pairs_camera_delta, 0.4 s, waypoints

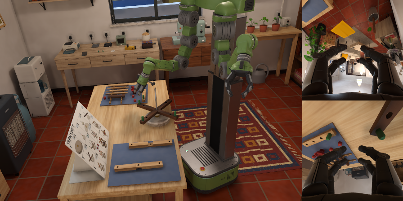R -92 -67 1919, -33 73 60, -36 49 -79, 29, tips 18 -22 147, 18 22 147, -18 22 147, -18 -22 147. L 381 -31 1147, -25 95 -21, 90 15 -40, 37, tips 19 27 146, 18 -26 146, -18 -26 146, -18 26 147. Base. Camera 1032, -7 -87 -50

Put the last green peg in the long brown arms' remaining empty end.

R: position x=+11 y=-32 z=+79 rotation rx=-0.5 ry=-3.4 rz=-2.0 grip=-1 thumb thumb_x=+0 thumb_y=+1 thumb_z=+0 index index_x=+0 index_y=-1 index_z=+0 middle middle_x=+0 middle_y=+0 middle_z=+0 ring ring_x=+0 ring_y=+0 ring_z=+0 | L: position x=+0 y=+0 z=+0 grip=+1 thumb thumb_x=+0 thumb_y=-1 thumb_z=+0 index index_x=+0 index_y=+0 index_z=+0 middle middle_x=+0 middle_y=+1 middle_z=+0 ring ring_x=+0 ring_y=+0 ring_z=+0 | base forward=+0 left=+0 turn_left=+0.0
